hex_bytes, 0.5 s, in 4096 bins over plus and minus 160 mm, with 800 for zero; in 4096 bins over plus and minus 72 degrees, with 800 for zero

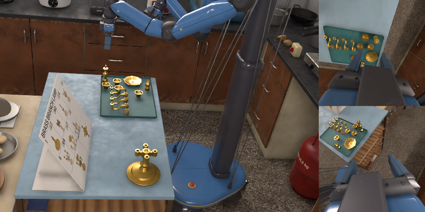R 14 904 2132, -50 67 -55, -74 0 67, 94. L -163 880 1798, -4 100 1, -9 -1 100, 55. Base. Camera 1126, 7 56 82, 99 -12 0

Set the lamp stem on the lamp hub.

80080080080080080000084694C7DC8167D57FE6A6800800800
